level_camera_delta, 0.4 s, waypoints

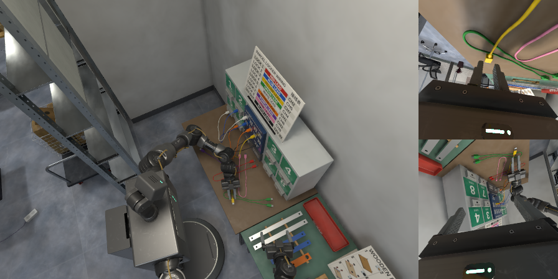R 180 1324 222, -3 57 82, -100 0 -4, 110. L -14 1605 496, 8 74 -66, 99 -1 11, 23. Base. Camera 1643, -9 86 49, 100 10 0

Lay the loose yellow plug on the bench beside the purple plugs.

R500500500 L500518493501500501500 B500500500
